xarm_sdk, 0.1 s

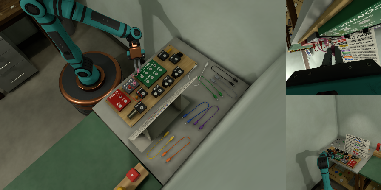R 481 283 75, 82 -42 -40, 46 89 0, 11. Camera 1059 23 1019, -39 18 -90, 55 84 -7
arm.set_servo_cartesian([481.5, 283.0, 75.2, -180.0, 66.6, 152.9])
arm.set_gripper_position(83)

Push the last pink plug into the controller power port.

arm.set_servo_cartesian([494.3, 290.8, 67.8, -180.2, 66.7, 152.8])
arm.set_gripper_position(0)
